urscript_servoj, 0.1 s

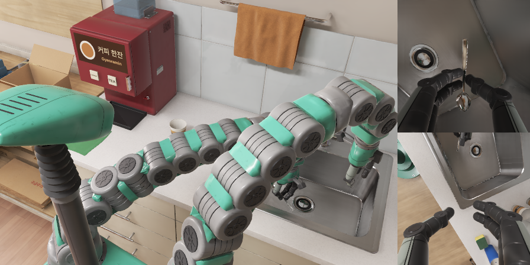R joints 29 6 -1 16 4 30 -14, 548 -459 1170, 16 -4 -99, 96 -24 17, 32, tips 0 -25 146, 12 24 146, -12 24 146. L joints -34 22 -2 6 2 29 10, 653 -240 857, -1 0 -100, -88 47 1, 2, tips 0 10 146, 12 -9 147, -12 -8 147. Camera -336 -496 1950, 65 42 -63, 55 -84 1
servoj([0.5045, 0.1009, -0.0121, 0.2741, 0.0669, 0.5260, -0.2438]) # right
rq_move(191) # right
set_thumb([0.000, -0.025, 0.146]) # right
set_index([0.012, 0.024, 0.146]) # right
set_middle([-0.012, 0.024, 0.146]) # right
servoj([-0.5917, 0.3901, -0.0355, 0.1092, 0.0296, 0.5133, 0.1681]) # left
rq_move(252) # left
set_thumb([0.000, 0.010, 0.146]) # left
set_index([0.012, -0.009, 0.147]) # left
set_middle([-0.012, -0.008, 0.147]) # left

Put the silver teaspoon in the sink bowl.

servoj([-0.5704, 0.4008, -0.0498, 0.1320, 0.0371, 0.4715, 0.0596]) # left
rq_move(255) # left
set_thumb([0.000, 0.004, 0.143]) # left
set_index([0.012, -0.004, 0.145]) # left
set_middle([-0.012, -0.002, 0.144]) # left
